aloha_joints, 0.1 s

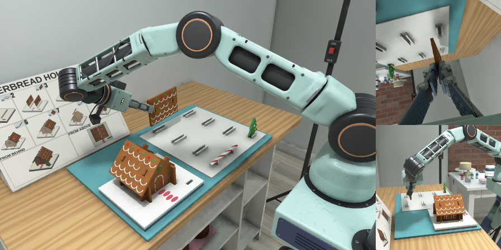R joints -18 60 17 59 -61 97 -51, 626 51 149, 3 -83 -56, 100 5 -1, 6. Torso joints 373. Base. Camera -48 572 579, 59 -63 -51, -74 -68 -2
[-0.310, 1.054, 0.288, 1.025, -1.072, 1.700, -0.888, 0.04, 0.373, 0.000, 0.000, 0.000]

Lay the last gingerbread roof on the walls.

[-0.320, 0.946, 0.290, 1.260, -1.112, 1.641, -0.882, 0.00, 0.373, 0.000, 0.000, 0.000]
